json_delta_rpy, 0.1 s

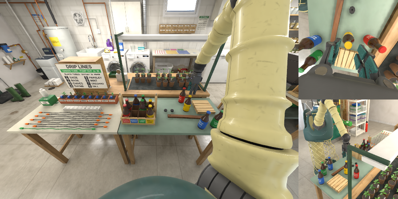R 616 -685 1038, 0 0 -100, 88 -47 -1, 50. Base. Camera 128 -39 1515, 70 -34 -62, -44 -90 0

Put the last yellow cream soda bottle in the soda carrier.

{"arm": {"position": {"x": -0.8, "y": -0.5, "z": -7.3}}}
